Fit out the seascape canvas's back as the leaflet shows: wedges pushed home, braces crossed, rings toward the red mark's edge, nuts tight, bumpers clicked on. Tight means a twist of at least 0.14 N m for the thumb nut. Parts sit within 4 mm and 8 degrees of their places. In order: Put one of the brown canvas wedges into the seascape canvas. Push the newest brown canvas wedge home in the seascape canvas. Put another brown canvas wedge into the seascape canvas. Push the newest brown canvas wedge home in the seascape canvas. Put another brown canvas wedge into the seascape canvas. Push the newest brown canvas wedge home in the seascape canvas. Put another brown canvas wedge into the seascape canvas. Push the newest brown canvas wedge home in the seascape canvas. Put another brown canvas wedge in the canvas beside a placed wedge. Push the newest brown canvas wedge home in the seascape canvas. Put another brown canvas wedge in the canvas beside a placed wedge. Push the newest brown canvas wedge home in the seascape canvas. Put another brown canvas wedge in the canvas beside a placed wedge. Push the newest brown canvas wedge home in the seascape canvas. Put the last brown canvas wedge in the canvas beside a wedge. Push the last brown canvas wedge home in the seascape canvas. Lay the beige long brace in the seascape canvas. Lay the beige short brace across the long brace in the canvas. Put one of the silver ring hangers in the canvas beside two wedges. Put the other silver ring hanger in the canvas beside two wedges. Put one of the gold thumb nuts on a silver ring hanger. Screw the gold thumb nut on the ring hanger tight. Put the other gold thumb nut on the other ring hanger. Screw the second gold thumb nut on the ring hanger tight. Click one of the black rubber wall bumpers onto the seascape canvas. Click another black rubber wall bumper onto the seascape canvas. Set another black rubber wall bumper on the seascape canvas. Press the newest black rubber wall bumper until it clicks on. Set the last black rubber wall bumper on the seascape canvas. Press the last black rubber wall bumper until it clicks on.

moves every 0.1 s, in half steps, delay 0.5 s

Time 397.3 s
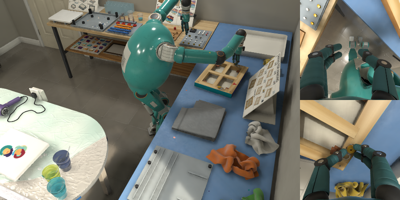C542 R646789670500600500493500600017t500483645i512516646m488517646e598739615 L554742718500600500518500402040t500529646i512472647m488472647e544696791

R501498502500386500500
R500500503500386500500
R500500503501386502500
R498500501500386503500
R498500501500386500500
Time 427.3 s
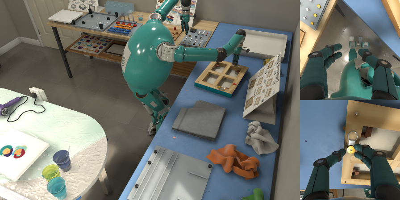C542 R646790672500600500464500407019t500481645i512517647m488518647e598734615 L554742718500600500518500402040t500529646i512472647m488472647e544696791

Rt500505500i500495500m500495500
Rt500505500i500495500m500495500
Rt500505500i500495500m500494500
Rt500505500i500494500m500500499
Rt500503500i500499500m500497499
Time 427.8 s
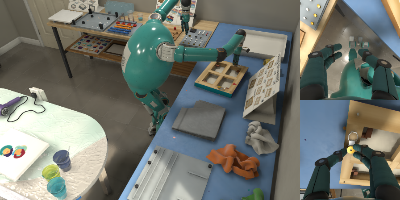C542 R646790672500600500465500406012t500485646i512514647m488515647e598734615 L554742718500600500518500402040t500529646i512472647m488472647e544696791

R501502502t500509495i500491496m500490496
R501504502t500519489i500483491m500481492
R501508502500508500500t500526483i500476487m500475488
R501510502502544499500t500526483i500477487m500475487
R503512500500582497500
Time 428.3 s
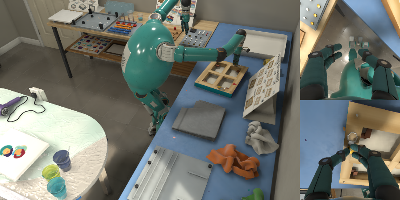C542 R646789671500600500465500406002t500492646i512509648m488512647e598734615 L554742718500600500518500402040t500529646i512472647m488472647e544696791

R503512500499602498500e497518503
R503512500500606500500
R503512500502604499500
R503512500500604497500
R503512500500598497500
R504512502500590500500
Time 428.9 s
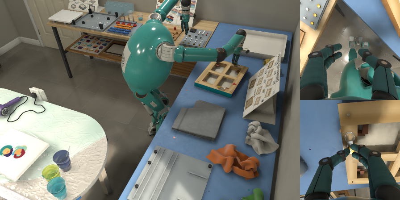C542 R646789671500600500437500422001t500492645i512509647m488512647e598734615 L554742718500600500518500402040t500529646i512472647m488472647e544696791

R506512500500580500500
R504512502500568497500
R503512500500556497500
R504512499499544498500
R504512499499526498500
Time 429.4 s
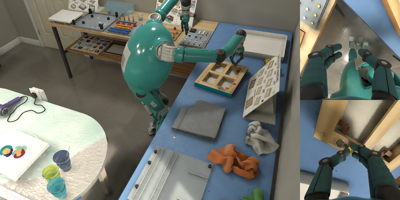C542 R646789671500600500400500508001t500492645i512509647m488512647e598737615 L554742718500600500518500402040t500529646i512472647m488472647e544696791

hold
R506512500500504500500
hold
hold
R504512499499524498500
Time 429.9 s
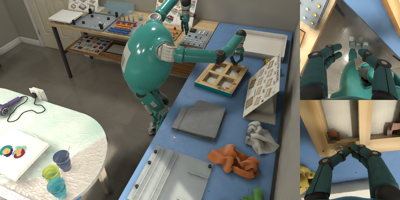C542 R646789671500600500421500562001t500492645i512509647m488512647e598738615 L554742718500600500518500402040t500529646i512472647m488472647e544696791

R504512499499544498500
R504512499500534500500
hold
hold
R503502500500500500500
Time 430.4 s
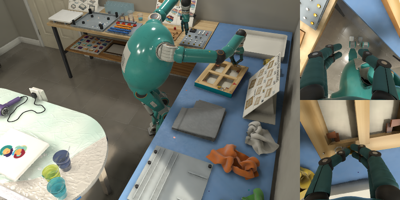C542 R646789671500600500424500565001t500492645i512509647m488512647e598738615 L554742718500600500518500402040t500529646i512472647m488472647e544696791

hold
hold
hold
R500500500500500500500
hold
